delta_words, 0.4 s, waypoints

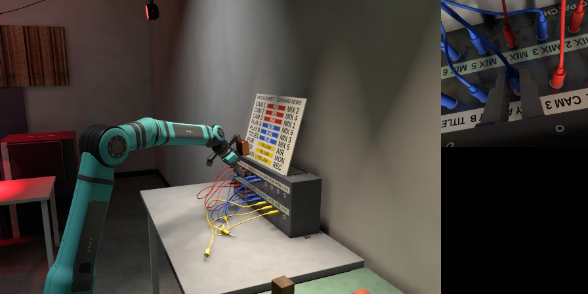R 88 440 1538, 56 81 20, -34 0 94, 14. Camera 604, 0 20 98, 100 1 0

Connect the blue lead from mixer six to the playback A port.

R right 24 away 9 tipaway 0 close 14
